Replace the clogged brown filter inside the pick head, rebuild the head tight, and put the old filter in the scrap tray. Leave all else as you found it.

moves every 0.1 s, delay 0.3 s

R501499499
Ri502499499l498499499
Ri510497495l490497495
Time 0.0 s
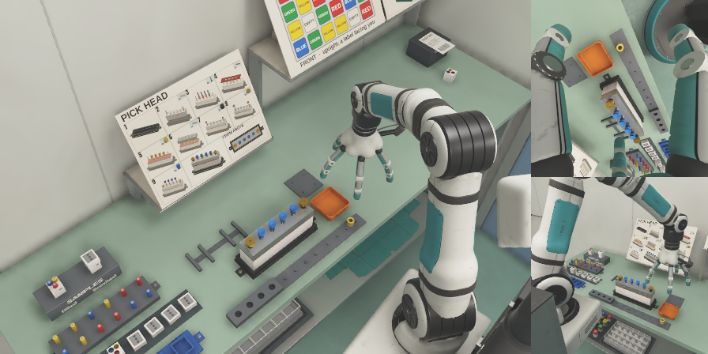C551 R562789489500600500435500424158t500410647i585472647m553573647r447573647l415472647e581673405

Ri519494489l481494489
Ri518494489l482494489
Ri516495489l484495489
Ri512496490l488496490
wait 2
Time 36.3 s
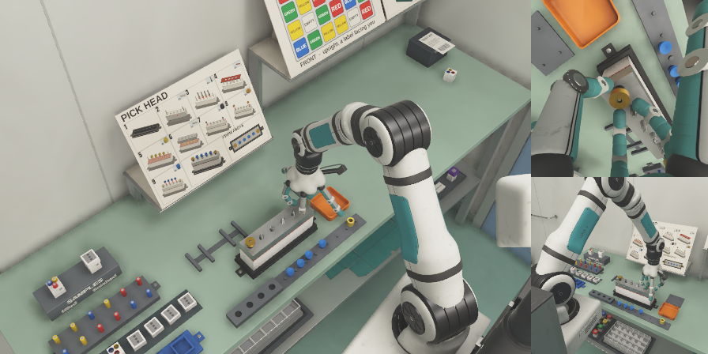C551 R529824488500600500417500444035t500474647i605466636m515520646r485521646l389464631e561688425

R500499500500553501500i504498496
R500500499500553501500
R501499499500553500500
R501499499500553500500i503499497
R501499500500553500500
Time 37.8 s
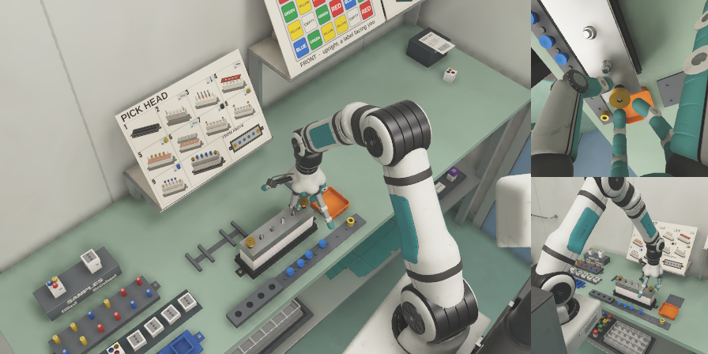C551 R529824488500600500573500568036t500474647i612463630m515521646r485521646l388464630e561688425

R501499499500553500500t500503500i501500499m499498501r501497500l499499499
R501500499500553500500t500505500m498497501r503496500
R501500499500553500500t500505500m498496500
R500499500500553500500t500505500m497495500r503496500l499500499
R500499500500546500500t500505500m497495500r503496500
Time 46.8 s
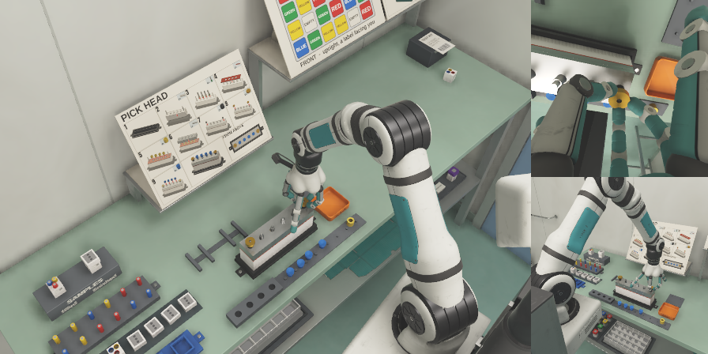C551 R529824488500600500598500520020t500482645i599468640m511515646r489514646l400467640e561688425

R501498499500446500500i494502504l503501502
R501498499499447500500i495502503l504501502
R501499499499447500500i498501501
R501499499500447500500
R501498499500447501500i499500500r509491493l502501501
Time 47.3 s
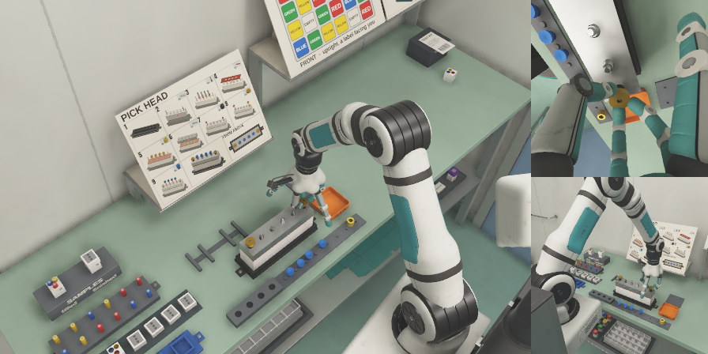C551 R529824488500600500536500593021t500482645i593469644m511515646r489514646l404469642e561688425

R501498499500447500500l503501501
R501499500500446500500
R501499499500446500500i498501501l503501501
R501498499500447500500
R501498499500447500500
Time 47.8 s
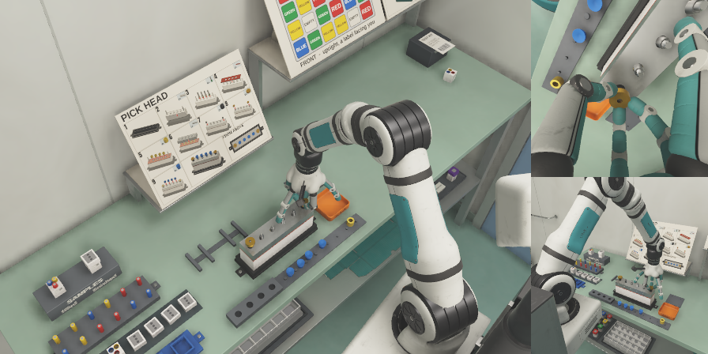C551 R529824488500600500441500581020t500482645i591470644m511515646r489514646l409470644e562688425

R501499500500447500500
R501499500500447500500
R501498499500447500500
R501498499500446500500
R501499499500446500500
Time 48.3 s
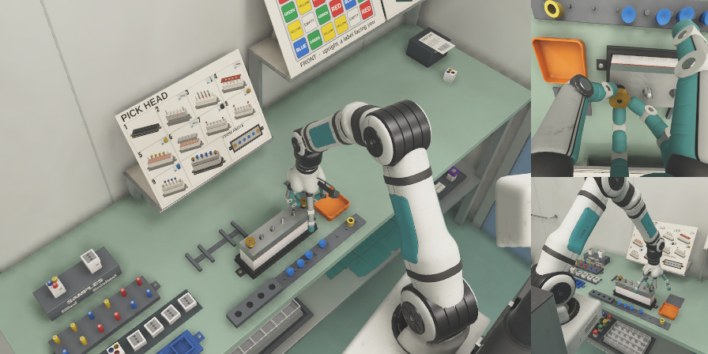C551 R529824488500600500400500495021t500482645i590471645m511515646r489514646l410471645e562688425

R501499499500447500500
R501498499500447501500
R501498499500447501500t500511494r509491494
R501499499501447500500t500506497m497496497r504496497
R501499499501446500500t500500499m500500501r501500500
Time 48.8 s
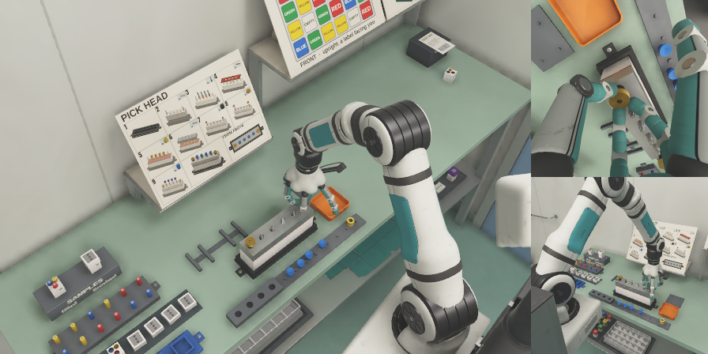C551 R529823488500600499450499413021t500482645i590471645m511515646r489514646l410471645e562688425

R501498499500458500500t500499500m500501500r500501500
R501499500500480500500m501501500r500501500
Rt500500499r500501500
Rt500499500m501501500r500501500
Rt500496500m503503500r498503499
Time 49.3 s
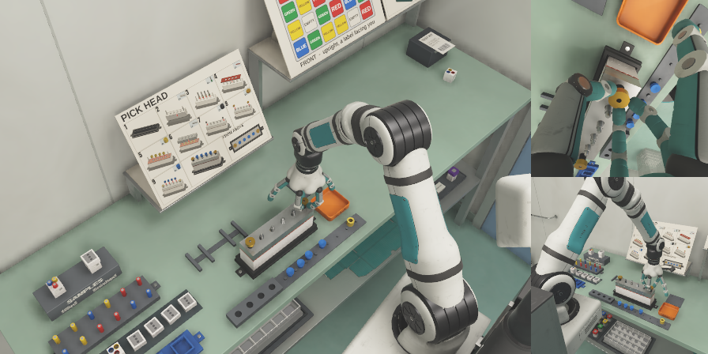C551 R529823488500600500526500403024t500480646i590471645m511517646r488516646l410471645e562688425

Rm502503500r498504499
R501499499500508500500t500498500r498503500
R501499499500529500500t500498500i511496494m501502500l489497494
R500499499500546500500t500498501i515495491r499502501l484495491
R500499499500552500500i514495491m501501501l484495490
R501499500500553500500t500498501i511497492l488496491
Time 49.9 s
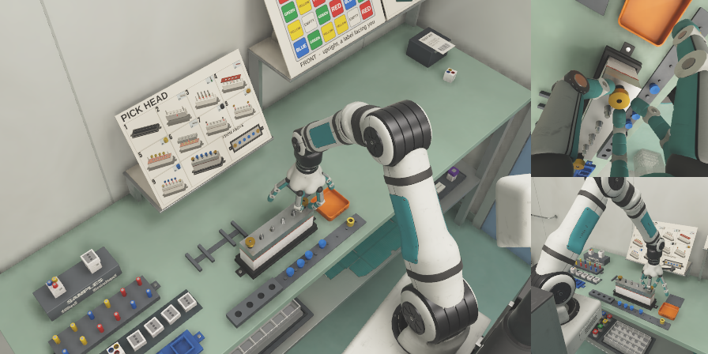C551 R529823488500600500516500401031t500477645i590471645m514519646r486519646l410471645e562688425

R501499500500553500500i509497492l491497493
R501499499500553500500i508498493
R501499499500553500500l496499496
R501499499500553500500l498499498
R500499500500554500500
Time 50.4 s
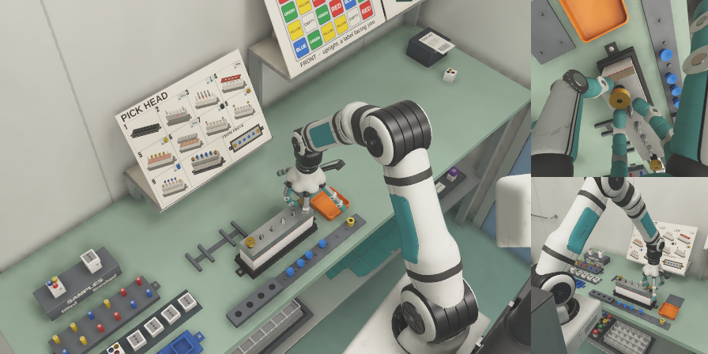C551 R529823488500600500427500432035t500474646i608465633m515521647r485521646l390464632e562688425

R500499500500554500500
R501499499500553500500
R501500499500553500500
R501499499500553500500
R501499500500553500500
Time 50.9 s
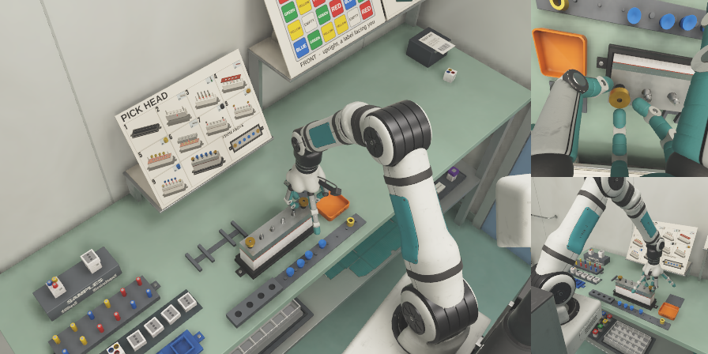C551 R529823488500600500403500525035t500474647i612464629m515521647r485521646l387463629e562688425

R501499500500553501500
R501500499500553501500
R501499499500553500500
R501499499500553500500
R500499500500553500500
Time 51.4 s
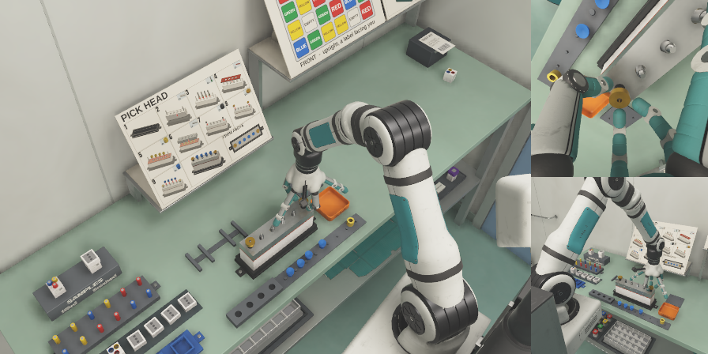C551 R529823488500600500468500595035t500474647i612464629m515521647r485521646l387463629e562688425

R501499500500553500500
R501499499500553500500
R501499499500553500500
R501499499500553500500
R501499499500553500500
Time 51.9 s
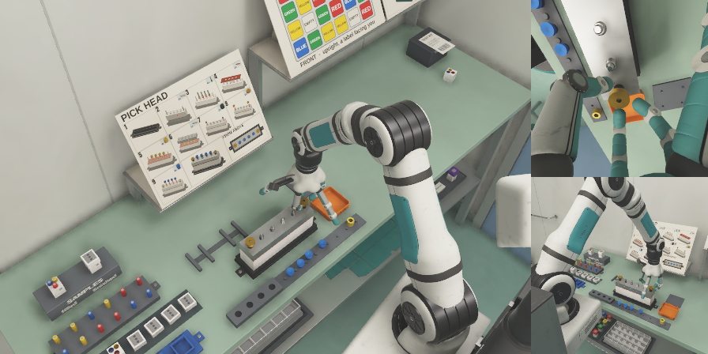C551 R529823488500600500562500579035t500474647i612464629m515521647r485521646l387463629e562688425

R501499499500553500500t500502500m499498500r501499500
R501499500500553500500t500505500m497495500r503496500
R501500500500554500500
R500500499500554500500t500505500m497495500r503496500
R500499499500551500500t500505500m497496500r503496500
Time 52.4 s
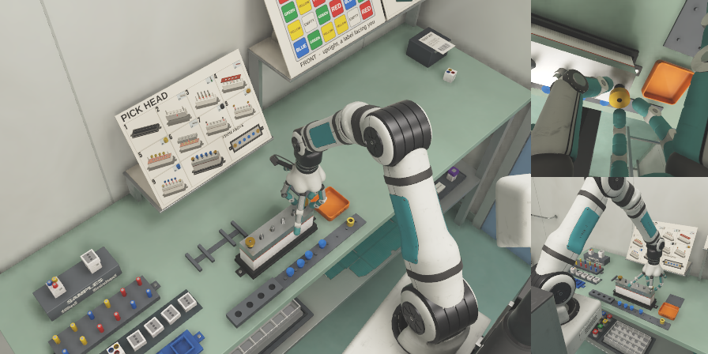C551 R529823488500600500600500491034t500475647i612464629m514520647r485520647l387463629e562688425

R501499499500533500500t500503499m498497499r502498499l501500501
R501499499t500507496i496501504m494494496r504495497l504502504
Rt500512493i494502505m492490493r506491494l506502505
Rt500512493l506502505
R501499499501498500500t500513493i494502505m491489493r506491495l506502505
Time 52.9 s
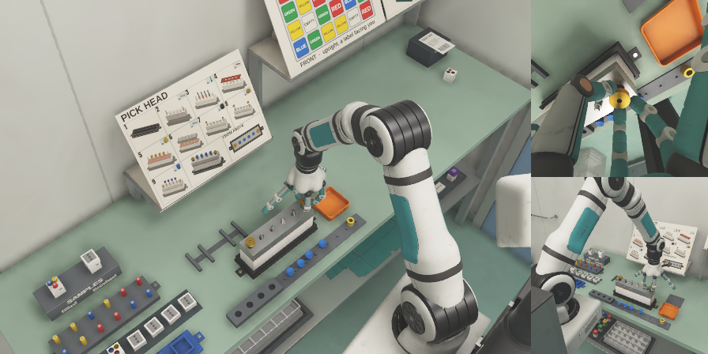C551 R529823488500600500563500422024t500480647i612464629m512515648r489516647l387463629e562688425

R501498499501480500500i494502505l506502505
R501498499500459500500i494502504l506502505
R500498500500449500500t500514492i494502504r508492494l506502504
R500498499500447500500i493502504m492488493r509492494l506502504
R501498499500447500500i493502504
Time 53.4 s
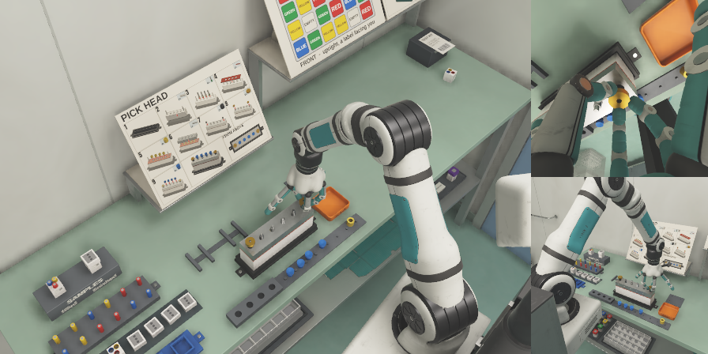C551 R529823488500600500578500437021t500481646i604467637m511515647r488514646l396466637e562688425

R501498499500447500500i493502504l505502503
R501498499500447500500t500514493i493502504m492488492
R501498499500447501500
R501498499500447501500i496501502r509492494l503501502
R501498499500447500500
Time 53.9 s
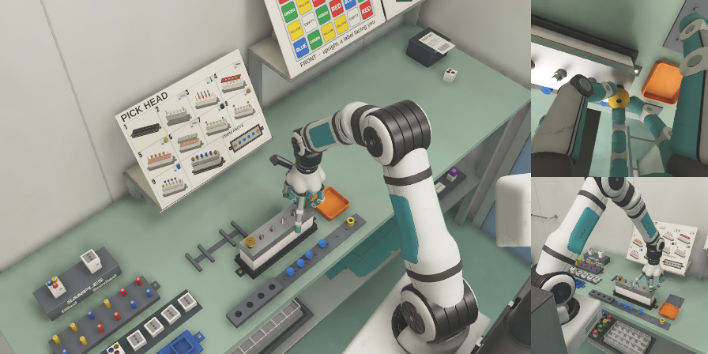C551 R529823488500600500595500530020t500482646i594470643m511515647r488514646l404469642e561688425

R501499499500446500500
R501499499500446500500
R501498499500447500500
R501498499500447500500r509492494l499500499
R501499500500447500500
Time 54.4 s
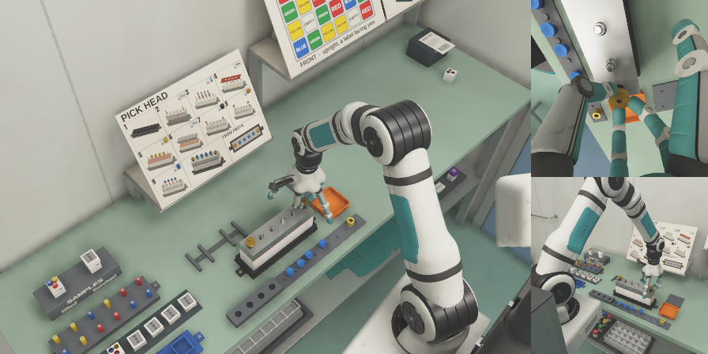C551 R529823488500600500526500596020t500482646i590471645m511515647r489514646l407470644e562688425

R501499500500447500500
R501498499500447500500l502500501
R501498499500447500500
R501499500501446500500
R501499500501446500500
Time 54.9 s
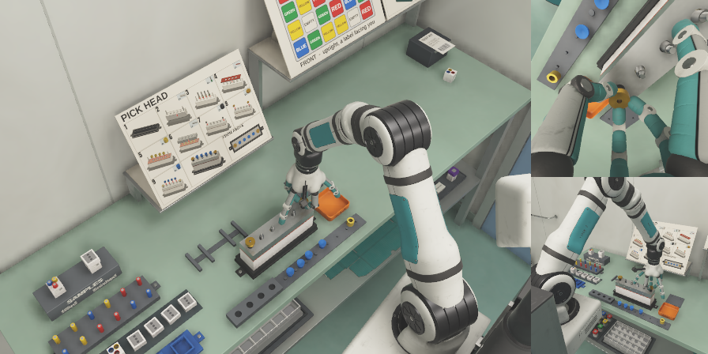C551 R529823488500600500434500575020t500482646i589471645m511515647r489514646l407470643e562688425

R501498500500447500500
R501498500500447500500
R501499500500447500500
R501498499500447500500m492487492r510492494
R501498499500447500500
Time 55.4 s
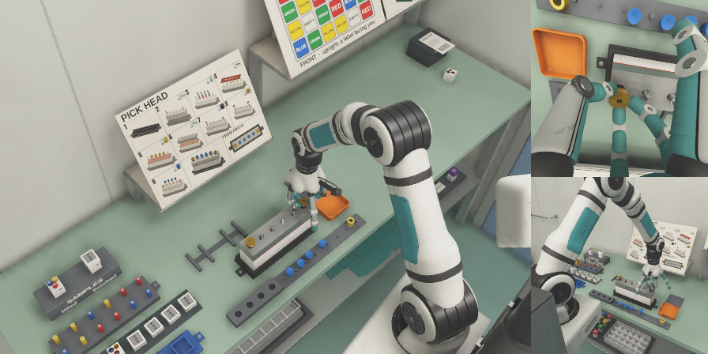C551 R529823488500600500401500485021t500482646i589471645m511515647r489515646l409470645e562688425

R501499499500447500500
R501499499500447500500t500512493m492488492r509492494
R501498499500446500500t500506497m496494497r505496498
R501498499500446501500t500500499m500501500r499500500
R501499499500459501500t500499500
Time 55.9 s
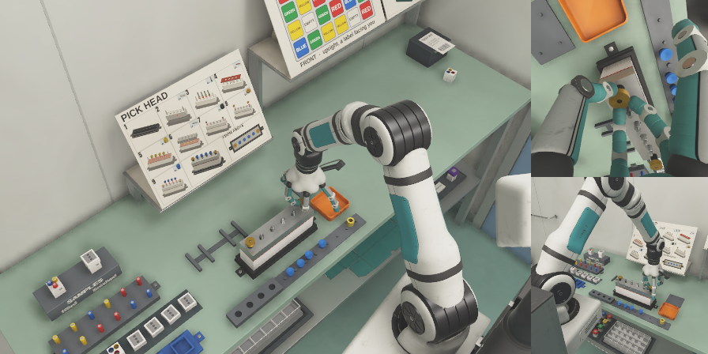C551 R529823488500600500459500409021t500482646i589471645m511515647r489515646l409470645e562688425

R501499500500480500500m501501500r500501500
Rt500499500r500501500
Rt500499500m501501500r500502500
Rt500495500i503499499m503504500r498505499l497499499
Rt500495500i513496493m503505499r497506499l488496493
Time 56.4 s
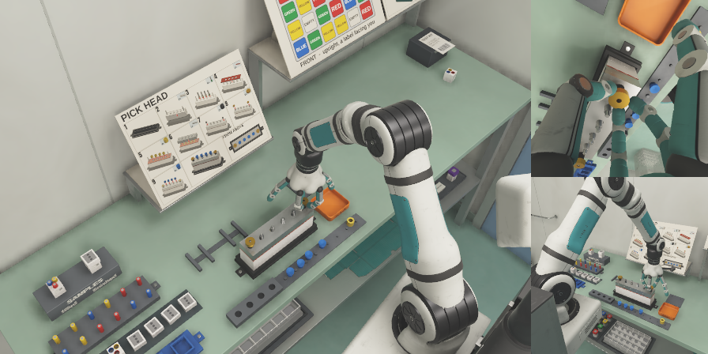C551 R529823488500600500526500403024t500480646i589471645m512516647r487516647l409470645e562688425

R501499499500507500500i516495490r498504500l488496492
R500499499500526500500i516495489l490497493
R500499499500543500500t500499500i512496490l489497491
R501499499500551500500
R501499499500552500500i504499496l492497493
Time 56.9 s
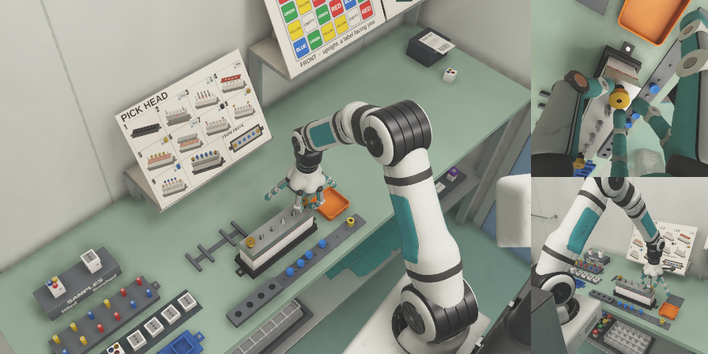C551 R529823488500600500516500401035t500475646i602467638m515520646r485521646l399467639e562688425

R501499500500552500500
R501499500500552500500i506498494
R501500499500552500500i504499496
R501500499500552500500
R500499499500552500500i504499496
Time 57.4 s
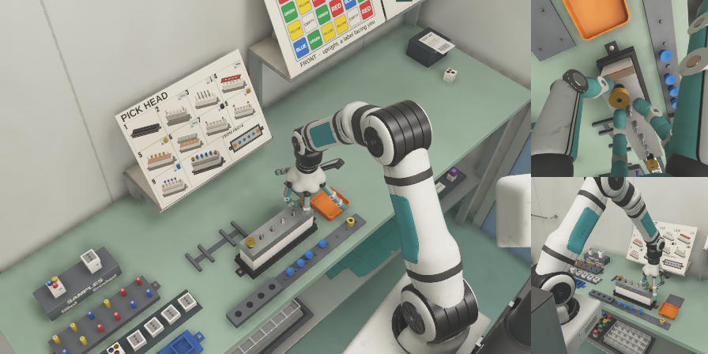C551 R529823488500600500430500429036t500474646i608465633m515521646r485521646l388463630e562688425

R500499500500552500500i504499496
R501499500500552500500i504498496
R501499499500552500500
R501499499500552500500
R501499499500551500500i504499496
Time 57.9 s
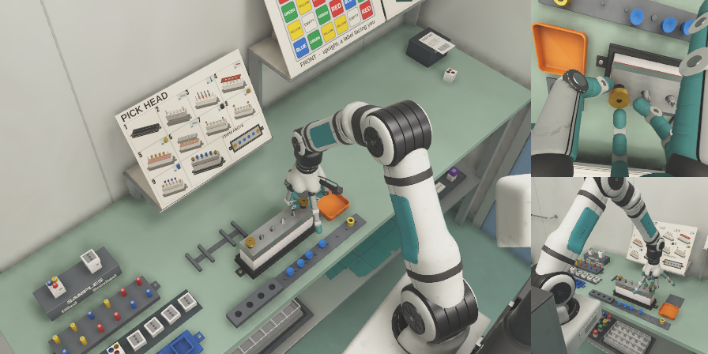C551 R529823488500600500402500518036t500474646i609465633m515521646r485521646l387463629e562688425

R501499500500551500500
R501499500500552500500
R501499499500552500500i503499498
R501499499500552501500
R501499499500552501500t500502500m499498500r501498500
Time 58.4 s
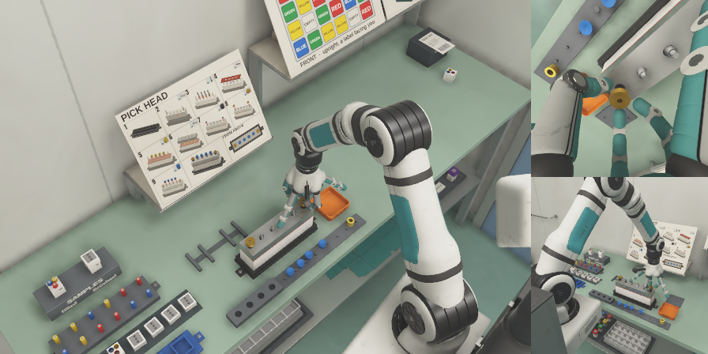C551 R529823488500600500459500591036t500474646i610464632m515521646r485521646l387463629e562687425

R501499500500552500500t500504500m497497500r502496500
R500500500500552500500t500504500r503496500
R500500499500552500500t500504500m497497500r503496500
R501499499500547500500t500504500m498496500r503496500
R501499499500528500500t500504500m498496500r503496500
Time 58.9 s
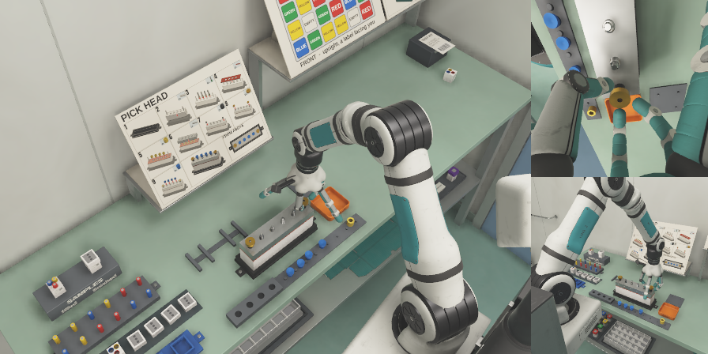C551 R529823488500600500553500585031t500477646i612464629m514519646r486519647l387463629e562688425

Rt500501500m500499500r500499500
R501499499500501500500t500506497i498501502m497497498r503495497l501501501
Rt500511494i495502505m494493495r506491494l504502504
Rt500514491i494502505m493490493r508488492l506502505
R501499500500495500500t500513492i494502505r507489493l506502505
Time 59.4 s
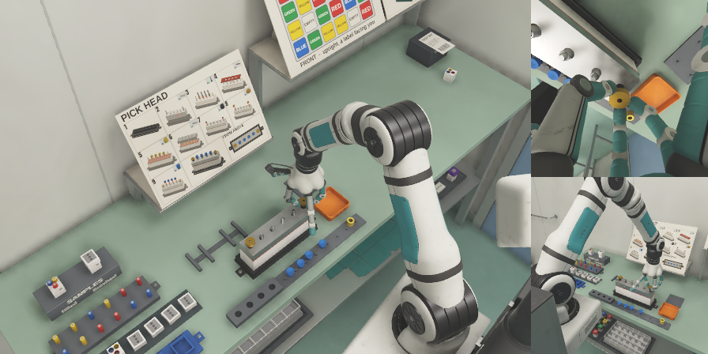C551 R529823488500600500589500545024t500480647i612463629m512516647r489517647l387463629e562688425

R501499500500476501500t500514493i494502505r507488493l506502505
R501498499500458501500i494502505m494491495l506502505
R501498499500450500500i494502504l506502505
R501498499500448500500t500514492i494502504l506502504
R501499499500447500500i494502504l503501502
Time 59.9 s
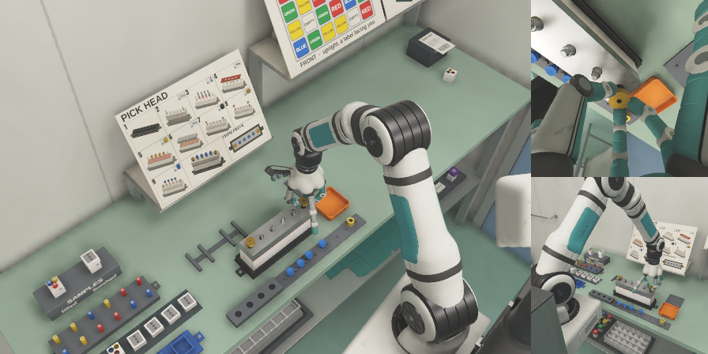C551 R529823488500600500576501565021t500482646i605466636m511515645r489515646l395466636e562688425

R501499499501448500500i493502504
R501498499501448500500l503501502
R501498500500448500500
R501499500500448500500i496501502
R501499500500448500500
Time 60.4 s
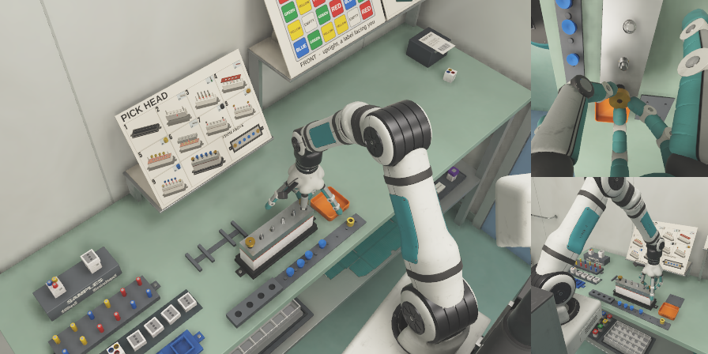C551 R529823488500600500490500599021t500482646i595469642m511515646r489516646l401468640e562687424

R501498500500448500500
R501498499500448500500
R501499499500448500500i498501501r508487492
R501499499500448500500
R501498499500448500500
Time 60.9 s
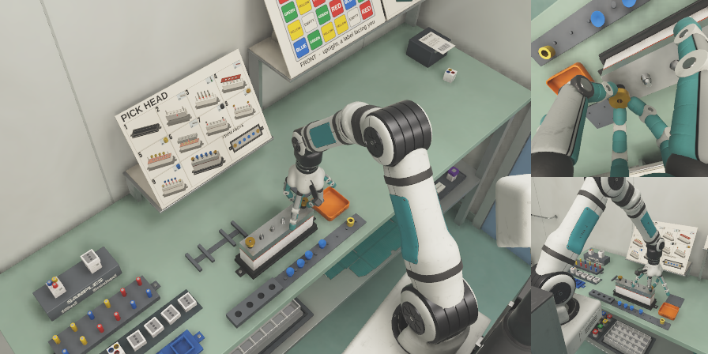C551 R529823488500600500412500547021t500482646i591470645m511515646r489516646l404469642e562687425

R501498500500448500500
R500499500500448500500
R500500499500448500500
R501499499500448500500
R501499499500448500500
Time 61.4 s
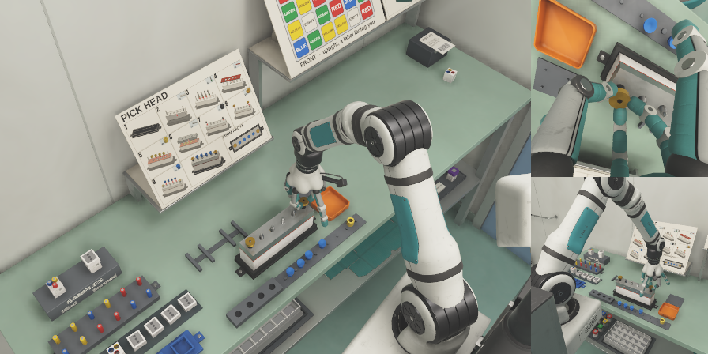C551 R529823488500600500411500454021t500482646i589471645m511515646r489516646l404469642e562688425

R501499499501448501500
R501499499500448501500
R501498500500452500500
R501498500500470500500
R501496499500489500500m493492495
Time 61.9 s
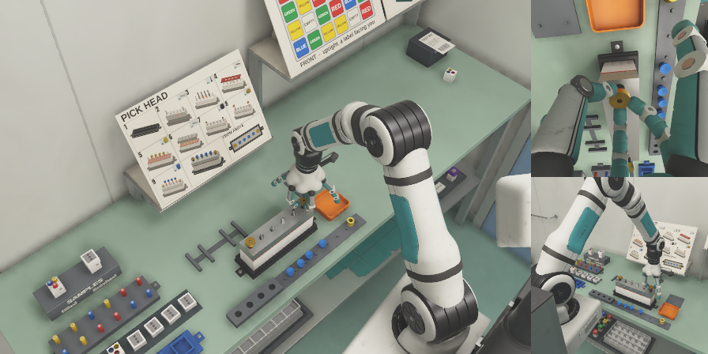C551 R529823488500600500489500401021t500482646i589471645m511515646r489516646l404469642e562687425

hold
hold
hold
R501492499
R501484500501502500500
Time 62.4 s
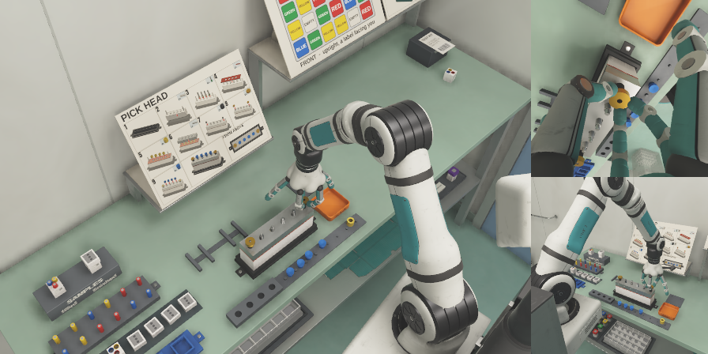C551 R529822488500600500525500403021t500482646i589471645m511515646r489516646l404469642e562687424

R501473500501509500500
R501465501500518500500
R501460508499532500500
R502461515499544500500
R502468523500549500500
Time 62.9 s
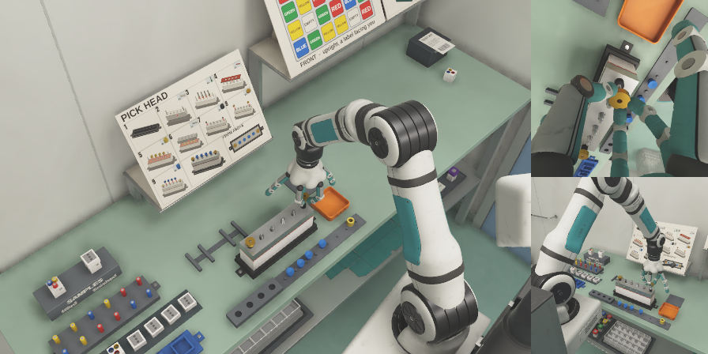C551 R529814489500600500516500401021t500482646i589471645m511515646r489516646l404469642e565683419

R503477528500550500500r507486492
R504488532500550500500
R504498535500550500500
R504510537500550500500
R504520537500550500500
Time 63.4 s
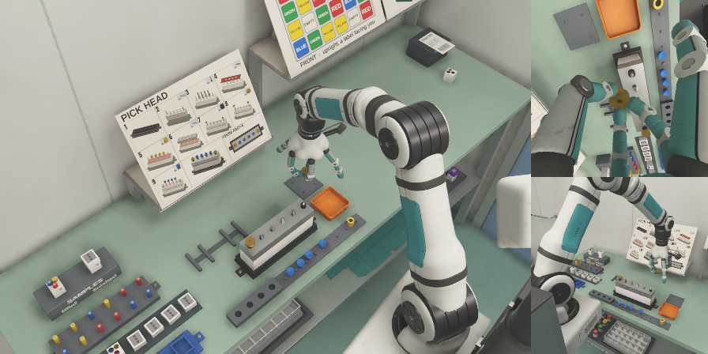C551 R530797500500600500437500422021t500482646i589471645m511515646r489516646l404469642e566683421

R503531534500548500500
R503539529501545500500
R503545523501541500500
R502548518501537500500
R501550513501533500500
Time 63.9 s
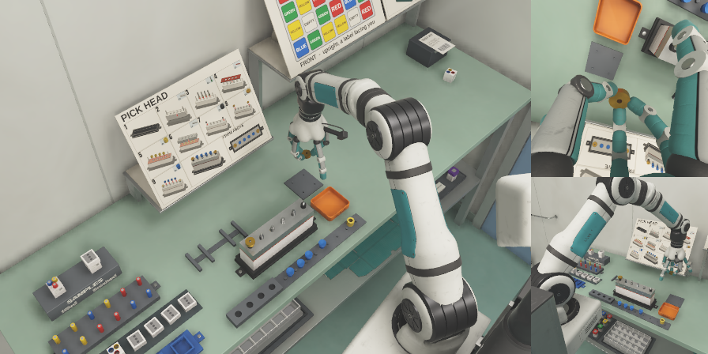C551 R531808519500600499400500502021t500482646i589471645m510515646r489515646l404469642e563698437

R501550509501530500500
R501548505501526500500
R501544502501522500500
R501534500501514500500
R501523499501506501500t500510495m495494497r506490494
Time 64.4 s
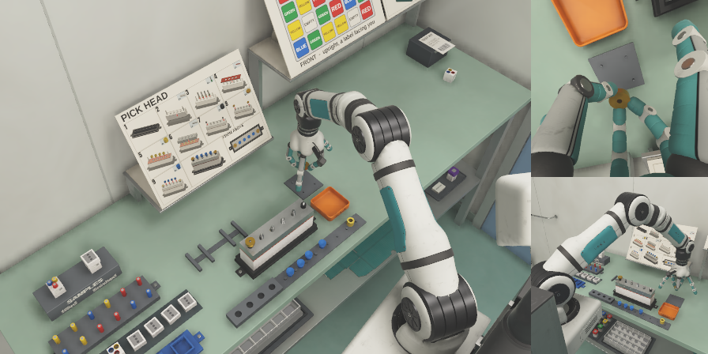C551 R532835528500600499421501562021t500482646i589471645m510515646r489515646l404469642e560716449

R500514499t500503498m498498499r502496498
R500508499t500499500m500501500r499500500
R500504498r500501500
Rm501501500r500501500
R500499499t500500499r500501500
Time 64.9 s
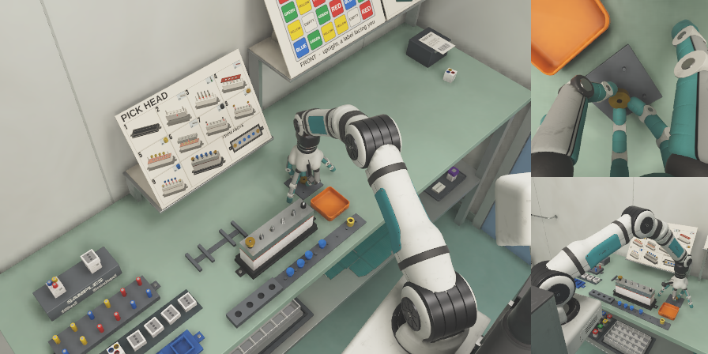C551 R532850528499600500433500575022t500481646i589471645m511515646r489516646l404469642e559724453

Rt500497500m502502500r498502500
Rt500494500i508497496m503504500r496504500l495498496
Rt500494500i513496492m503504500l491497494
Rt500497500i517494489r498503499l490497493
Ri515495489r500501500l490497492
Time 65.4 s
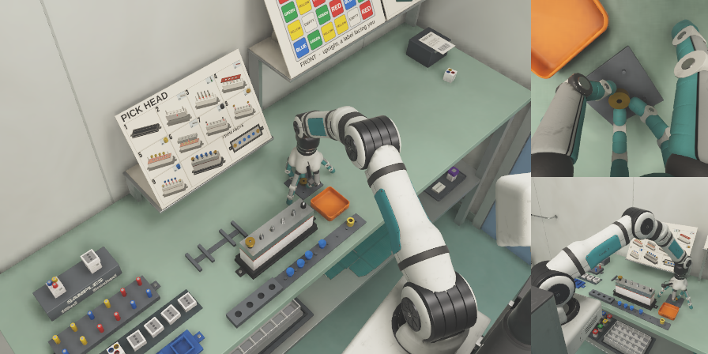C551 R532851528499600500433500574027t500479646i589471645m512517646r487518647l404469642e559724453

Ri511496491l493498494
Ri507498494m501501500
hold
hold
R500487497500509500500l496499497
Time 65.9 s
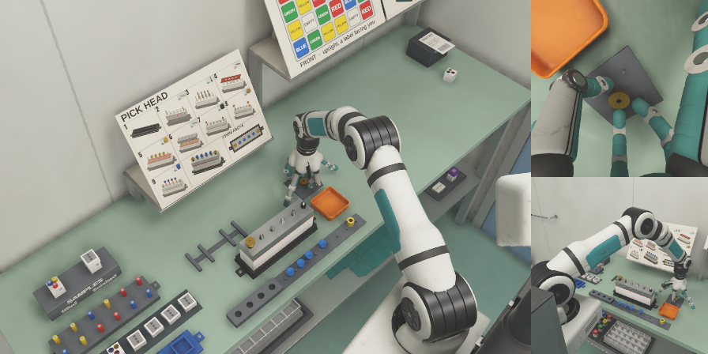C551 R532851528499600500433500574035t500474646i609464632m514521646r485521647l393465635e559724453

R498474495500519500500i501500499
R494463488500528500500l496499496
R490459480500536500500l497499497
R485459472500539500500
R482464466499538500500
